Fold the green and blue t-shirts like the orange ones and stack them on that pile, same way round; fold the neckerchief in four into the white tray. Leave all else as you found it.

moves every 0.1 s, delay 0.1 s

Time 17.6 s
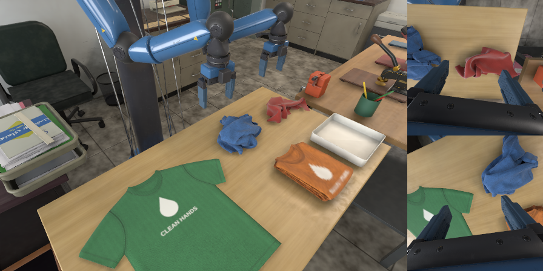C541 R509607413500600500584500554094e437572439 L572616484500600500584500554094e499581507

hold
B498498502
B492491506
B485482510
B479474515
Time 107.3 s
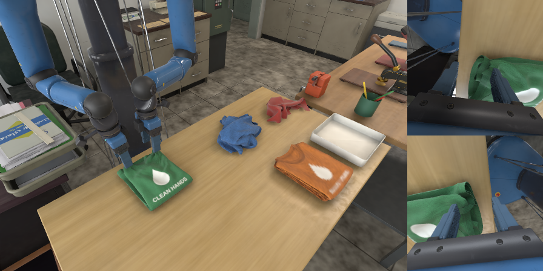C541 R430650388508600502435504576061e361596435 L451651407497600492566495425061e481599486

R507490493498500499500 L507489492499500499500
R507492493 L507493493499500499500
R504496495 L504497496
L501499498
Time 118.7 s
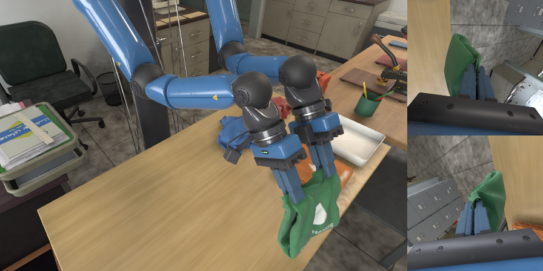C541 R549602319541576450460564566007e465578397 L572602335532576444547435440008e527579441

B502559523
B502555522
B502549519
B501541516
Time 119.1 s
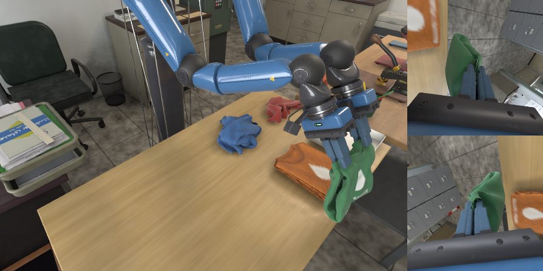C541 R583602342544576453456564563007e493578413 L604602359536576446552436443008e551579461

B501533513
B501523510
B501513505
hold
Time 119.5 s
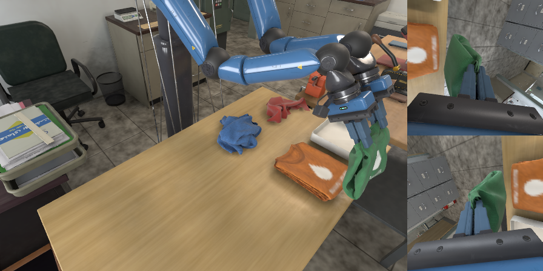C541 R601602356546576455453564561007e508578423 L622602374538576448554436446008e565579473

hold
hold
R499500500500499500500
hold
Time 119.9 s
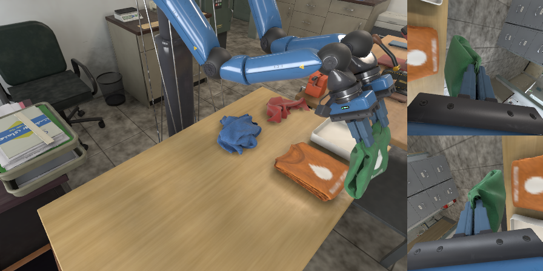C541 R602602356547576455453564561007e509578423 L622602374538576448554436445008e566579474

R502499502
hold
hold
hold
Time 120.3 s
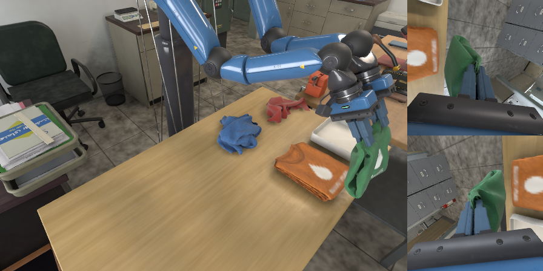C541 R602602356547577456452564560007e509578423 L623602375538576448554436446008e566579474

hold
hold
hold
R497504502501500501500 L497503502501500501500
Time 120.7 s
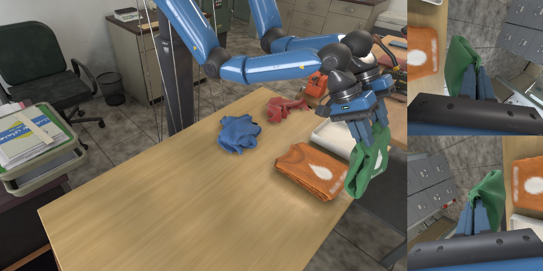C541 R602602356547577456452564560007e509578423 L622602374538576448554436445008e566579474

R492508504503500503500 L492508503503500503500
R488512506505500504500 L488512504505501504500
R486514508505500505500 L486513506506501505500
R485515511505500505500 L486514509505501505500
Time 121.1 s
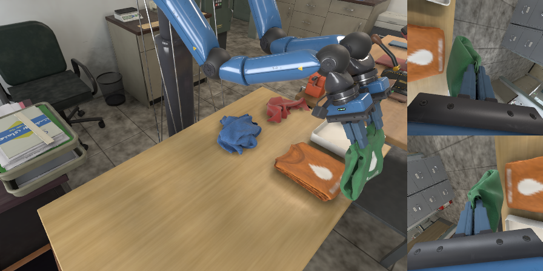C541 R598606358543581460450558564007e508579424 L619606376534581452556442441008e565579474

R486515513504500504500 L487514512504500504500
R486514515503500502500 L486513514503500503500
R485513517502499501500 L485513516
R485513517501499501500 L485513517501500501500
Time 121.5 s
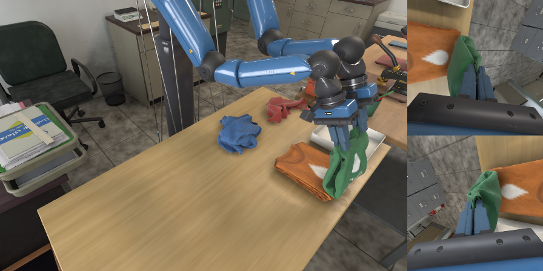C541 R593612363539585464447552567007e505582426 L613612381530585457559448438008e563581476

R485514517501500502500 L484514517502500501500
R486516516502500502500 L485516516502500502500
R486517515502500502500 L486518515502500502500
R487520515502500502500 L487520515502500502500
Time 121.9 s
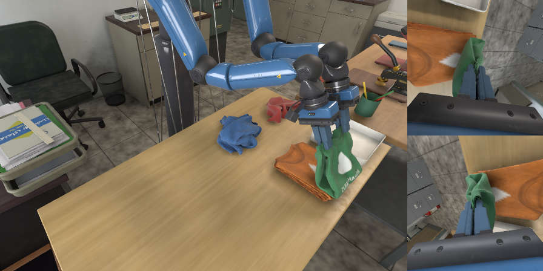C541 R586618371538586466446550568007e498588431 L607618388528587459560450437008e559587483

R487522515503500502500 L487522515502500502500
R488522514503499502500 L488522514503501502500
R489521512502499502500 L489521512503501502500
R490521511502500502500 L491521511503500503500
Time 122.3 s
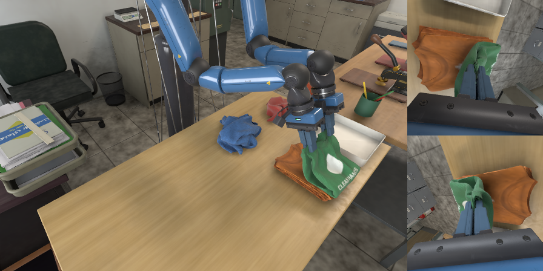C541 R581628377535589470444546569007e493591435 L601628395525589462561454435008e556591489

R492521509503500503500 L492522510503500503500
R493521508503500503500 L493521508502500502500
R494521507503500502500 L493521507502500502500
R495519506503500502500 L495518506503500503500
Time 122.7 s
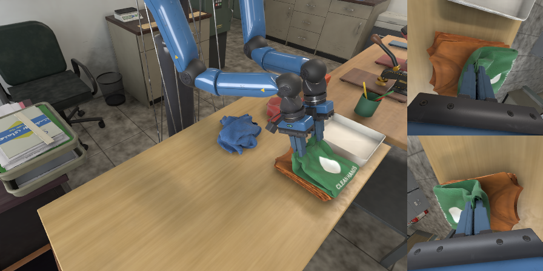C541 R577637381532591473442541571007e490593437 L597637399522591465562459433008e554593493

R496516504502499502500 L496516504503500503500
R497514503502499502500 L497514503503500502500
R498512502503500503500 L498512502503500502500
R499510501503500503500 L499510501502501503500
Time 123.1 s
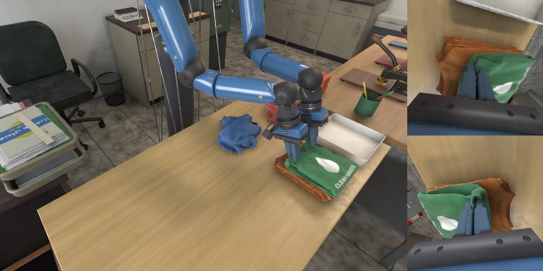C541 R575645383529593477441537572007e489593437 L596645401519593469563464431008e554593493

R499508501503500502500 L499509501502501503500
R499507501 L500507502503500502500
R499507501502500502500 L500506502
L501505501
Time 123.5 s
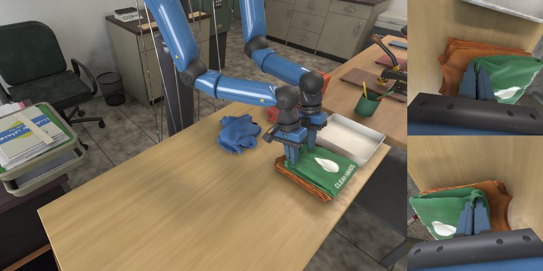C541 R575648384527594480440533573007e491592436 L595648401515595471564468430008e555592491

hold
hold
hold
R499502502502499502505 L500501501503500502515
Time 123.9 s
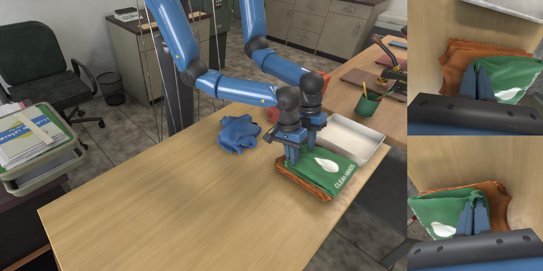C541 R575648384526595481440531573007e491592436 L595648401515595471564468430008e555592491

R498500503505499504514 L499499502505500504514
R497499504507500506500 L498497504507501506500
R495497505508499507534 L496496506509501507534
R493496507509499508500 L494496508509501508500
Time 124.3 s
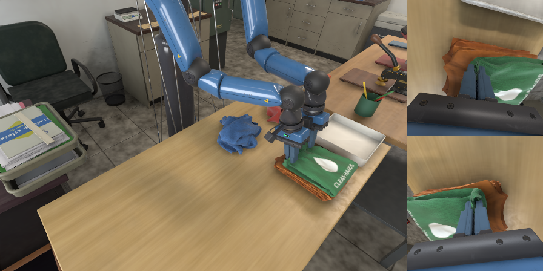C541 R574647385520597487437523575010e493591434 L594647402509597479565478427014e556590489

R493495508509499508527 L493496508509501508524
R491496510507499506500 L491496510507501505500
R490497512504500503503 L489497512504500503514
R488498514502500502500 L488497513503500502500
